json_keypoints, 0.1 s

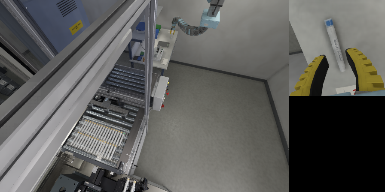R 578 497 63, 0 0 -100, -9 100 0, 39. Base. Camera -1833 245 1379, 51 18 -84, 33 -94 0
{"arm": {"points": [578.2, 496.9, 183.0, 580.7, 467.3, 63.1, 575.4, 525.9, 63.0]}, "base": [0.0, 0.0, 0.000]}

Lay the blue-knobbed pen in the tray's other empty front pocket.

{"arm": {"points": [577.7, 495.5, 163.0, 580.4, 466.4, 43.1, 574.8, 524.2, 43.0]}}
